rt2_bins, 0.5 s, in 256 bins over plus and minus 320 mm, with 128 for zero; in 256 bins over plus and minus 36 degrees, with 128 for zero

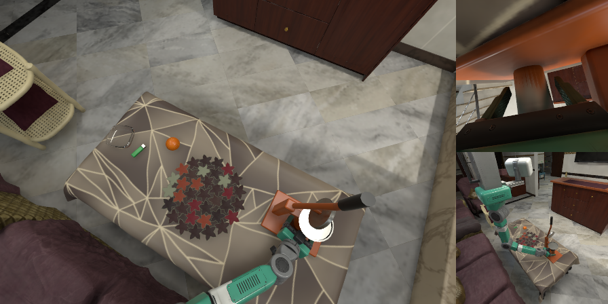R 416 -220 53, 86 -22 -47, 25 97 0, 88. Base. Camera 249 28 883, 31 18 -93, 50 -87 0

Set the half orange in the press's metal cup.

0 103 134 130 128 128 128 50 128 128 128
